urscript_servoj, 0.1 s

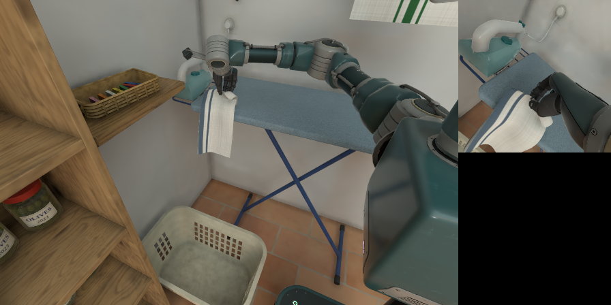R joints 99 58 -94 87 50 -101 103, 603 -426 946, 10 -11 -99, 20 -97 13, 1, tips 14 42 123, 21 57 126, 4 59 125, -13 52 122, -27 53 110. Torso joints 572. Camera 221 311 1320, 33 -70 -63, -91 -42 0
servoj([1.7291, 1.0074, -1.6402, 1.5202, 0.8706, -1.7703, 1.7898])
rq_move(253)
set_thumb([0.014, 0.042, 0.123])
set_index([0.021, 0.057, 0.126])
set_middle([0.004, 0.059, 0.125])
set_ring([-0.013, 0.052, 0.122])
set_little([-0.027, 0.053, 0.110])
set_torso([0.572])

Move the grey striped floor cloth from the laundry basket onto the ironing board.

servoj([1.7110, 1.0430, -1.6482, 1.4875, 0.8111, -1.7184, 1.7594])
rq_move(255)
set_thumb([0.018, 0.061, 0.115])
set_index([0.020, 0.043, 0.121])
set_middle([0.004, 0.053, 0.123])
set_ring([-0.013, 0.051, 0.122])
